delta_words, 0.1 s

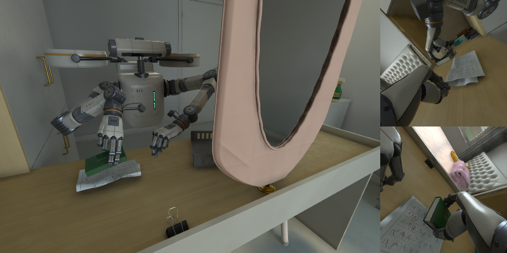R -264 326 546, -22 96 -16, 42 -5 -91, 67, tips 15 8 125, 24 89 126, 6 89 125, -10 42 56, -22 42 51. L -130 360 628, -31 90 -30, 63 43 64, 0, tips 14 -43 123, 25 -49 125, 5 -50 125, -10 -41 61, -22 -40 55. Camera 438, 1 36 93, 100 -2 0

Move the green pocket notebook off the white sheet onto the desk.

R right 15 down 3 near 32 tipnear 1 tipleft 1 close 15t501523498i499489500m500488499r500499501l500500500 L right 0t499498499i501497500m500499500r500500500l500500500
